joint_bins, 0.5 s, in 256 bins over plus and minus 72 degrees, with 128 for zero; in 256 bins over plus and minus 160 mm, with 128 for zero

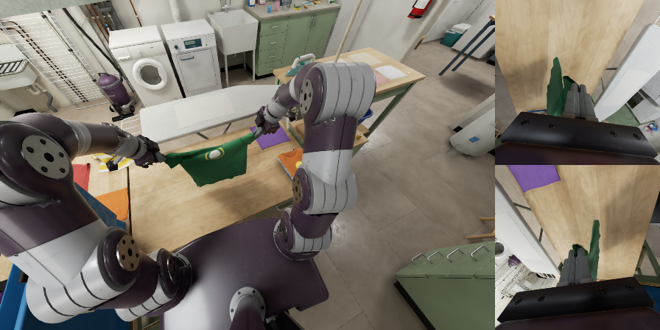R joints 13 15 11 106 32 40 -132, 481 -210 1130, 29 28 -91, -95 -3 -31, 4. L joints 8 8 14 112 29 30 -112, 466 190 1129, 35 -20 -92, 93 19 31, 3. Torso joints 783. Base. Camera 9 -21 1646, 53 -16 -83, -29 -96 0

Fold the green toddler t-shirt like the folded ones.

128 127 128 129 129 127 127 0 128 127 128 128 129 127 127 6 128 128 128 128
